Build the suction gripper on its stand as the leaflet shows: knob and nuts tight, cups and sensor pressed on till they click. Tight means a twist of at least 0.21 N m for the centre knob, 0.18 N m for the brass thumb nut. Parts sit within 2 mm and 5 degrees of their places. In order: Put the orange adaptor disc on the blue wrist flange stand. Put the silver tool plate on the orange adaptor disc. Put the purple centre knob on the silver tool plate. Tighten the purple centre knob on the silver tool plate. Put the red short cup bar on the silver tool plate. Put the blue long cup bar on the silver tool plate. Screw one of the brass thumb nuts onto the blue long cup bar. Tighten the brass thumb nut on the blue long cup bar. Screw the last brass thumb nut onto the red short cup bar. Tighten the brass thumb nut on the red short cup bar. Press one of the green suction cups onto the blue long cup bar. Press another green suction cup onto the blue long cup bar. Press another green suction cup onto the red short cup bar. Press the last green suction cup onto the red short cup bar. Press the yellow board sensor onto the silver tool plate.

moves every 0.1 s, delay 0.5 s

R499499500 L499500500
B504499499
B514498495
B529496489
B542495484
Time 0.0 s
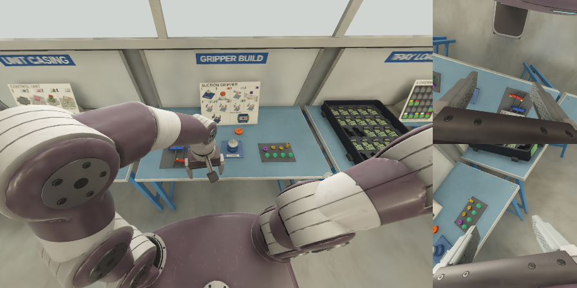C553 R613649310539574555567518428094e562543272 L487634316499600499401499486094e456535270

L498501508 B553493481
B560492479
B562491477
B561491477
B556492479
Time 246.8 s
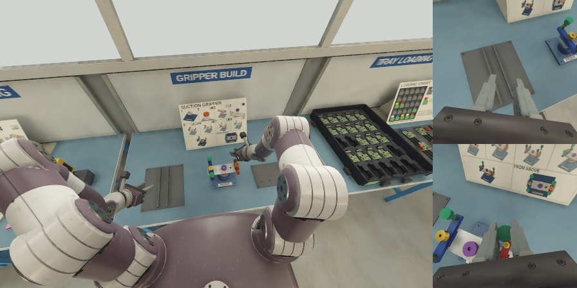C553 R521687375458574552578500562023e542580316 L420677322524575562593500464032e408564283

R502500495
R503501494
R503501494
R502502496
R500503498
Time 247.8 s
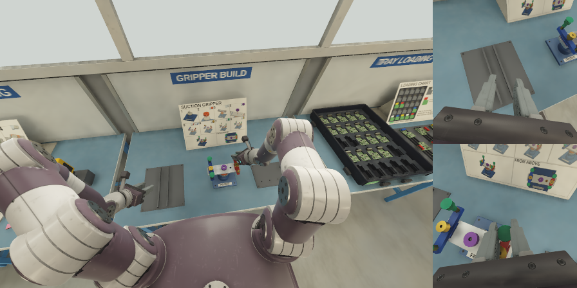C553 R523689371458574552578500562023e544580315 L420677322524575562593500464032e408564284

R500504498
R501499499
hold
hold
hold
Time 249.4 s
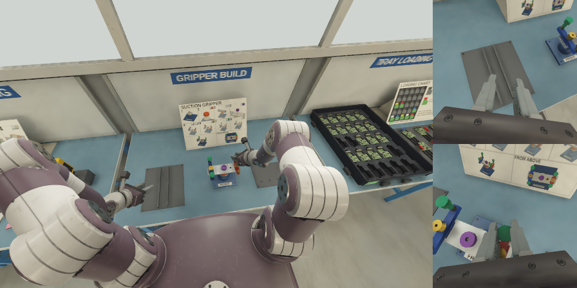C553 R523691371459574553578499562023e544583316 L420677322524575562593500464032e408564284

hold
hold
hold
R501498498
R501497498
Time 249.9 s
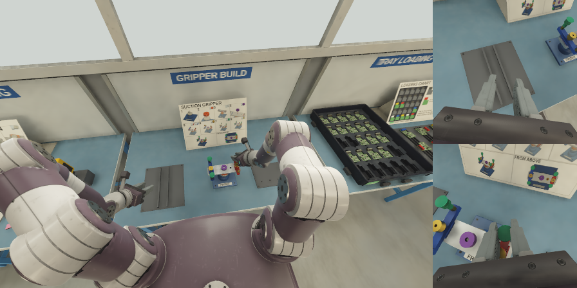C553 R523691371459574553578499562023e544583315 L420677322524575562593500464032e408564283

hold
hold
hold
R501499498
hold
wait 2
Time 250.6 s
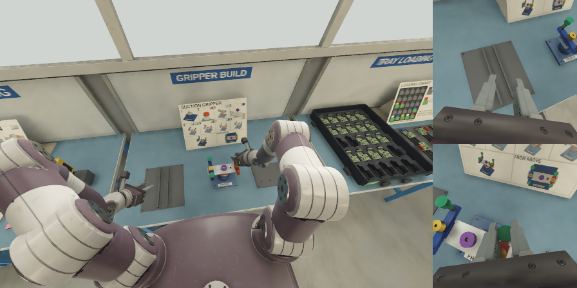C553 R522691371459574553578499562023e544583315 L420677322524575562593500464032e408564283

R501499499
hold
hold
hold
hold
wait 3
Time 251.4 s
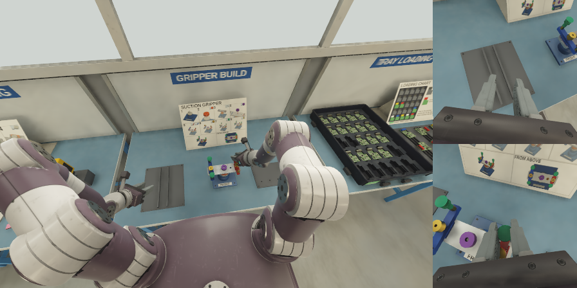C553 R523691371459574553578499562023e544583316 L420677322524575562593500464032e408564283

R501499499500500500513
hold
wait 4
R500489498500500500504
R502477497
R508470496500503500500
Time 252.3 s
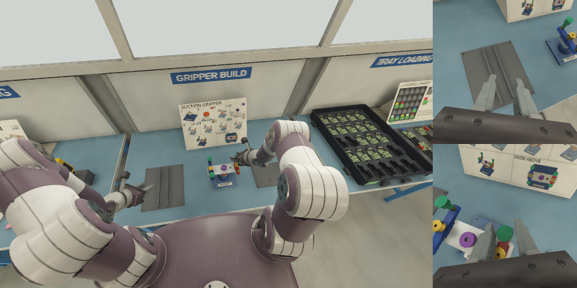C553 R523691371459574553578500562036e544583316 L420677322524575562593500464032e408564284

R518471495500506500500
R533486493500511501500
R548504491500515501500
R555517489500517500500
R555521489500517500500
R555523488500518500500
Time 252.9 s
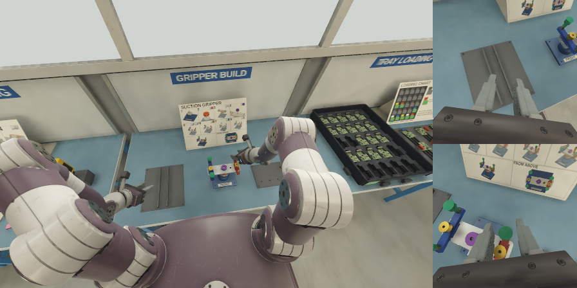C553 R524684370460574553579499561040e544577312 L420677322524575562593500464032e408564283

R555523488500518499500
R554522488500518499500
R553521488499518499500
R551520488499517499500
R548519488500516499500
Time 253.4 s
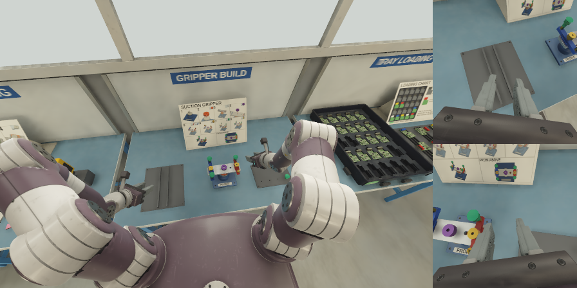C553 R546686366473574562592500540040e554577308 L420677322524575562593500464032e408564284

R544517489500515499500
R540515490500513499500
R535513492500512499500
R530512492500510500500
R525510493500509500500
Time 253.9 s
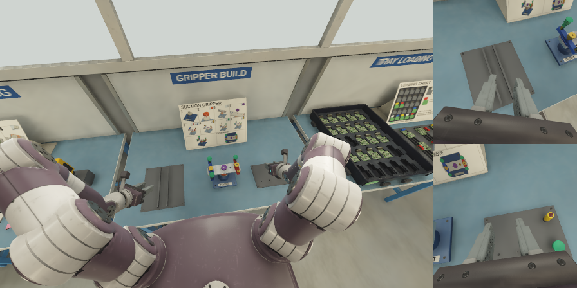C553 R573697360492574566599501511040e566587305 L420677322524575562593500464032e408564284

R521508494500507499500
R517506495500506499500
R513504496500505499500
R507502498
hold
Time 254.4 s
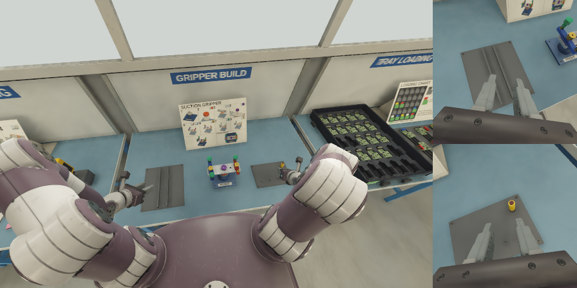C553 R592705355507574567599501489040e574596303 L420677322524575562593500464032e408564284

hold
hold
R500504501
R500509503499500501500
R500514503
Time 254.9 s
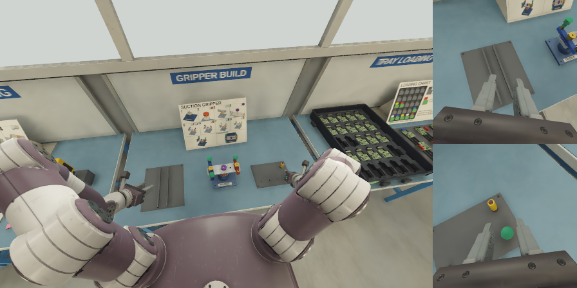C553 R600708354513574566598500480040e577599302 L420677322524575562593500464032e408564284

R500515502500500500500
R500514501
R500512499
R500509498
R500506499
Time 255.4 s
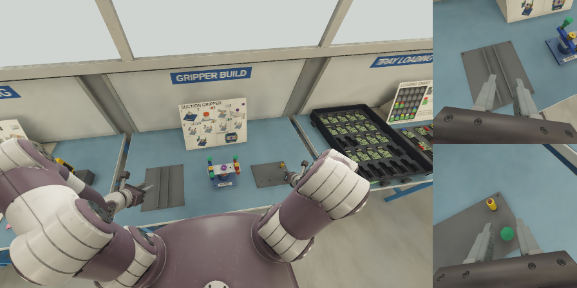C553 R600711355513575565598501480040e578601303 L420677322524575562593500464032e408564284

hold
hold
R500499499
hold
R500499499500500500460
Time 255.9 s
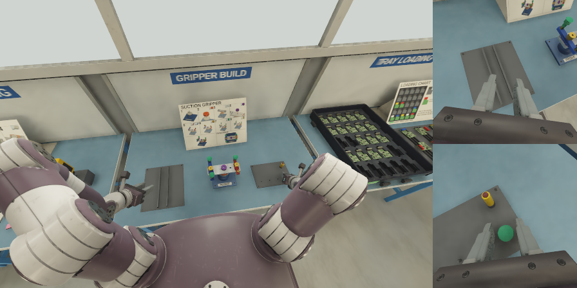C553 R600718355513575565598500480040e578608304 L420677322524575562593500464032e408564284

hold
hold
hold
hold
hold
hold
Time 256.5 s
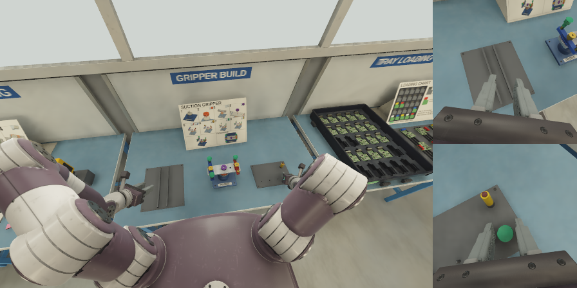C553 R601719355513575565598500480024e579609304 L420677322524575562593500464032e408564284

hold
hold
R499490499
R498480499
R489472500500497500500
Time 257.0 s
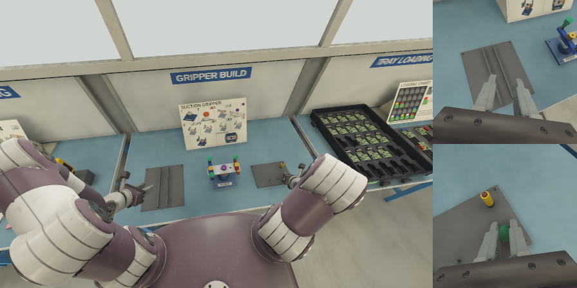C553 R601719355513575565598500480020e579609304 L420677322524575562593500464032e408564284

R478468500500494500500
R464469501500491500500
R452474502500487501500e482473504 Le501500500
R445479502500485501500
R444480502501485501500
R443481502501485501500
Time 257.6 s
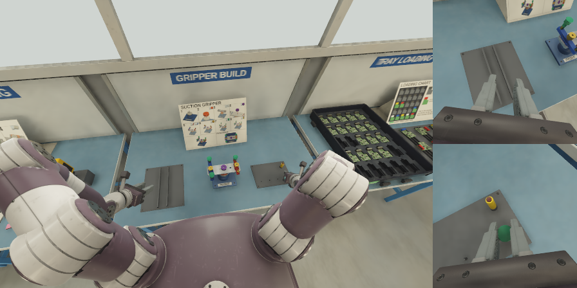C553 R599712355513575565598500481022e577602303 L420677322524575562593500464032e408564284

R443481502500484501500
R444481501500484501500
R445481501500485501500
R448482501501486501500
R452484501501487501500
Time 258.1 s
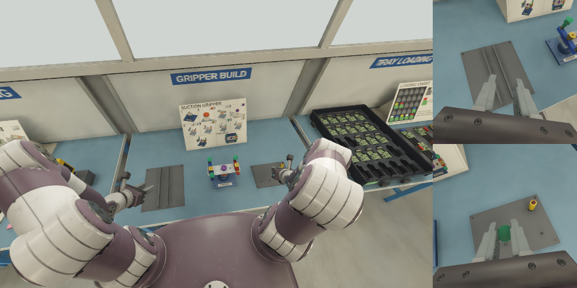C553 R576700356500575566600499501023e566589304 L420678322524575562593500464032e408565284

R457486500500488501500
R462487500500489501500
R466489500500490501500
R470492500500491501500
R477498500500493501500
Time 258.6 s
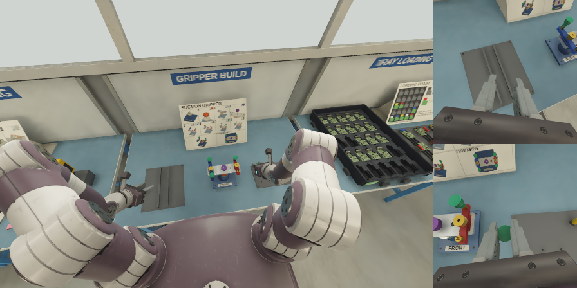C553 R548690358483575564596499526023e552580304 L420678322524575562593500464032e408565284

R484503500500495501500
R491507500
R497507499
R500504499
R501501499
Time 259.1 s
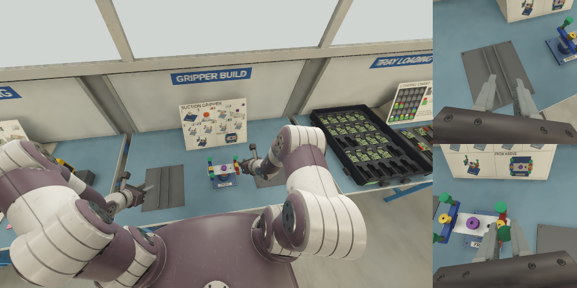C553 R529685358472575560590500543023e543575303 L420678322524575562593500464032e409565284

hold
hold
hold
R501500497
R501500495
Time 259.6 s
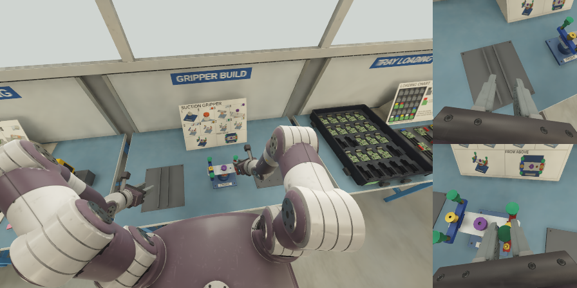C553 R524687359468575558588500547023e541577305 L420678322524575562593500464032e408565283

R501500494
R501501494
R502501494
R502500495
R501500495
R501500494
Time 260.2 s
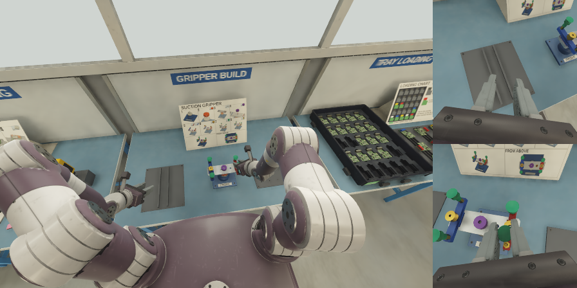C553 R525688357468575558588500547023e541577305 L420678322524575562593500464032e408565284

R501501494
R502501495
R501502496
R501503498
R501504499
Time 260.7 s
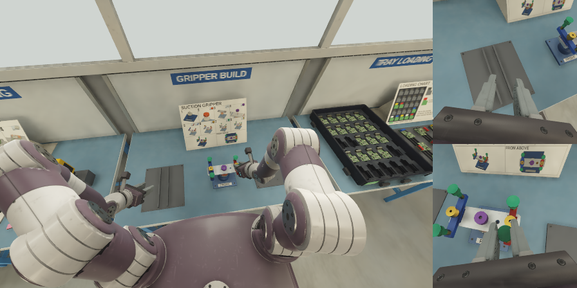C553 R525688355468575558588500547023e542577304 L420678322524575562593500464032e408565284

R501505500
R500505500
R500504499
R500504499
R501504499
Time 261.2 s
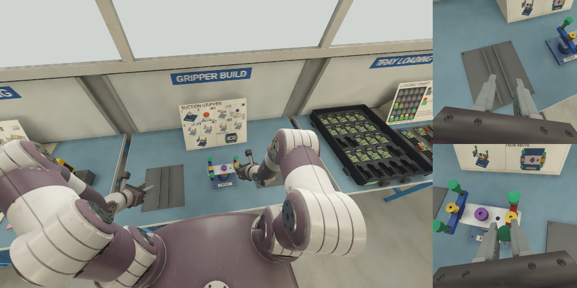C553 R525690353468575558588500547023e542578304 L420678322524575562593500464032e408565284

R500499499
hold
hold
hold
hold
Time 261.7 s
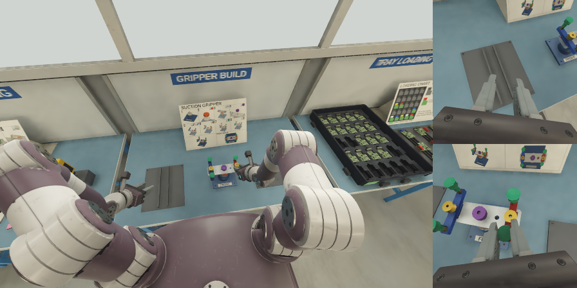C553 R525692354468574559588500547023e542581305 L420678322524575562593500464032e408565284

hold
R501500499
R501501499
R501503499
R500505499e501504507
R500507499e501505510
R500509499e501506510
